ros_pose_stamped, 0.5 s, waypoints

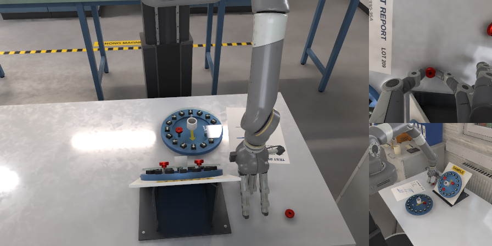R 622 136 764, -1 0 -100, 100 -6 -1, 21, tips 0 -24 175, 30 112 167, 0 21 178, -30 115 165. Base. Camera 1176 -184 1600, -71 15 -69, 20 98 1
pose: {position: {x: 0.6224, y: 0.1363, z: 0.7640}, orientation: {x: -0.729, y: -0.685, z: 0.004, w: 0.001}}
gripper: {position: 0.0213}
thumb: {thumb_x: 0.0000, thumb_y: -0.0236, thumb_z: 0.1755}
index: {index_x: 0.0303, index_y: 0.1125, index_z: 0.1671}
middle: {middle_x: 0.0000, middle_y: 0.0209, middle_z: 0.1779}
ring: {ring_x: -0.0303, ring_y: 0.1151, ring_z: 0.1646}
base: {forward: 0.0000, left: 0.0000, turn_left: 0.000}

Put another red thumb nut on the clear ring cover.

pose: {position: {x: 0.6243, y: 0.1368, z: 0.7947}, orientation: {x: -0.717, y: -0.697, z: 0.004, w: 0.001}}
gripper: {position: 0.0065}
thumb: {thumb_x: 0.0000, thumb_y: -0.0172, thumb_z: 0.1730}
index: {index_x: 0.0303, index_y: 0.1053, index_z: 0.1716}
middle: {middle_x: 0.0000, middle_y: 0.0112, middle_z: 0.1747}
ring: {ring_x: -0.0303, ring_y: 0.0996, ring_z: 0.1746}
base: {forward: 0.0001, left: 0.0000, turn_left: 0.000}
